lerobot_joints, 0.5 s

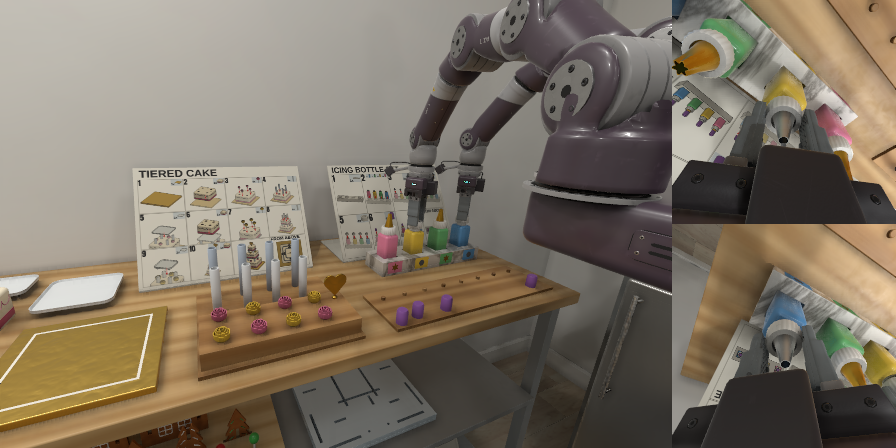R joints -7 48 25 66 0 41 147, 538 -126 136, 0 0 -100, -65 76 0, 38. L joints -16 51 23 64 0 43 -132, 533 53 136, -1 0 -100, -54 84 0, 38. Torso joints 840. Base. Camera -160 608 376, 87 -39 -29, -40 -92 3
{"right_j1.pos": -7.4, "right_j2.pos": 48.1, "right_j3.pos": 25.0, "right_j4.pos": 66.3, "right_j5.pos": 0.2, "right_j6.pos": 40.7, "right_j7.pos": 147.0, "right_grip.pos": 41, "left_j1.pos": -15.9, "left_j2.pos": 50.6, "left_j3.pos": 23.1, "left_j4.pos": 63.6, "left_j5.pos": 0.2, "left_j6.pos": 43.0, "left_j7.pos": -131.5, "left_grip.pos": 41, "t1.pos": 839.9, "forward.pos": 0.0, "left.pos": 0.0, "turn_left.pos": 0.0}

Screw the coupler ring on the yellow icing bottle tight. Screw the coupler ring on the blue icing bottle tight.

{"right_j1.pos": -7.4, "right_j2.pos": 47.7, "right_j3.pos": 25.7, "right_j4.pos": 67.1, "right_j5.pos": 0.1, "right_j6.pos": 39.4, "right_j7.pos": 144.3, "right_grip.pos": 57, "left_j1.pos": -15.9, "left_j2.pos": 50.2, "left_j3.pos": 23.8, "left_j4.pos": 64.4, "left_j5.pos": 0.1, "left_j6.pos": 41.6, "left_j7.pos": -130.2, "left_grip.pos": 56, "t1.pos": 839.7, "forward.pos": 0.0, "left.pos": -0.1, "turn_left.pos": 0.0}
